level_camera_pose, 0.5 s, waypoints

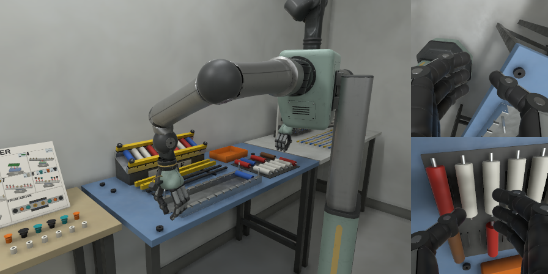R 473 459 1632, -11 99 -9, -75 -14 -65, 32, tips 0 -26 145, 23 24 147, 0 24 147, -23 25 147. L -110 449 837, 6 100 -2, -87 6 48, 24, tips 0 22 145, 23 -20 147, 0 -20 147, -23 -20 147. Base. Camera 579, 0 23 97, 100 0 0
R618615658489599491425486435032t500500500i500500500m500500500r500500500 L473612459506600498413506548024t500500500i500500500m500500500r500500500 B500500500

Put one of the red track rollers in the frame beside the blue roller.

R630629669484598487426479436033m500501500 L473612459506600498413506548025
